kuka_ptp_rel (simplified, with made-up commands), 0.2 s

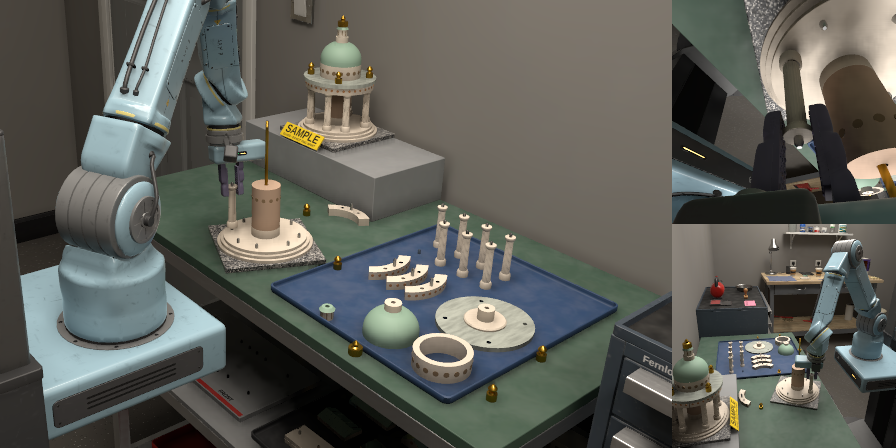R joints -25 33 14 117 -33 47 -33, 414 228 115, -5 -17 -98, 97 -26 0, 17. Torso joints 530. Camera -429 -1001 729, 61 67 -42, 75 -66 5

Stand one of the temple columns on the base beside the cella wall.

PTP_REL {A1 -0.14, A2 0.32, A3 -0.13, A4 0.17, A5 -0.05, A6 -0.56, A7 0.44}
GRIP(0.3)
